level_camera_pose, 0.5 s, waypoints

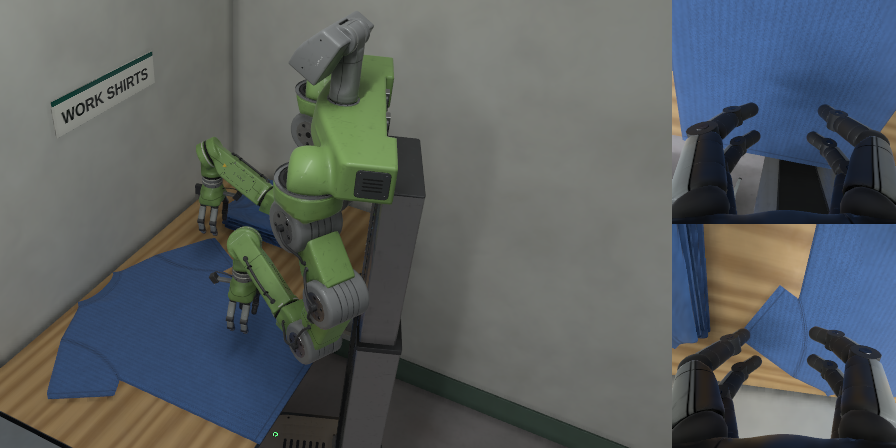R -267 1237 1635, 0 100 0, -21 0 -98, 65, tips 18 -45 147, 18 36 147, -18 36 147, -18 -36 147. L -134 1259 1259, -1 100 0, 20 1 98, 66, tips 18 45 147, 18 -37 147, -18 -37 147, -18 37 147. Base. Camera 2195, 5 59 80, 100 -9 0
R433809659500600500479500402065t500500500i500500500m500500500r500500500 L466815565499600500520501598066t500500500i500500500m500500500r500500500 B500500500

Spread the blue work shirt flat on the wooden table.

R430819667500600500470500405037t500513500i500488499m500488499r500512499 L487826574500600500529500596044t500487499i500516498m500516498r500484498
